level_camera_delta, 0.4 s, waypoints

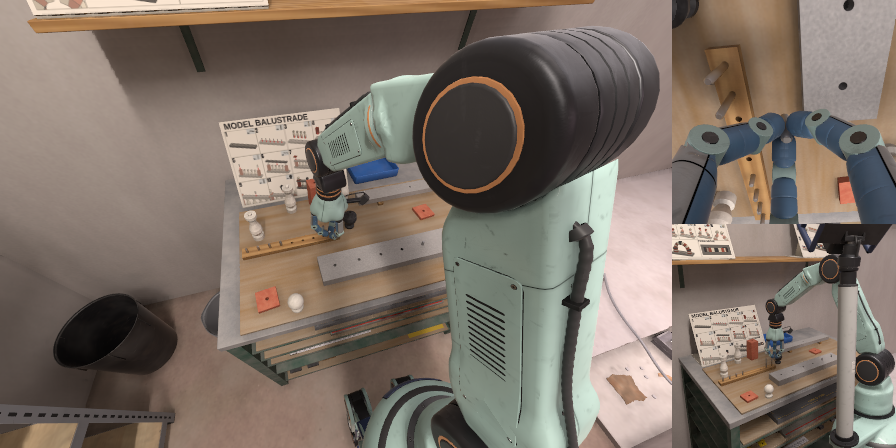R -18 523 411, -1 100 0, -34 0 -94, 3, tips 0 -8 146, 9 6 147, -9 5 146. Base. Head -14 50. Camera 646, 0 77 64, 100 0 0

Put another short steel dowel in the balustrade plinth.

R593504489499512500497t500508496i488494493m509494495 B500500500 E500500
